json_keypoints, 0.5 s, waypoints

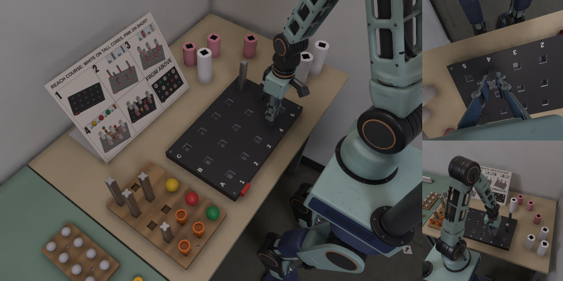R 329 -97 92, 1 0 -100, -1 100 0, 19. Camera 84 574 929, 33 -46 -82, -80 -59 0
{"arm": {"points": [328.1, -97.3, 212.4, 329.5, -116.7, 92.4, 329.2, -77.9, 92.4]}}

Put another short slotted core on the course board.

{"arm": {"points": [328.0, -97.3, 212.4, 329.6, -122.3, 92.4, 329.1, -72.3, 92.4]}}
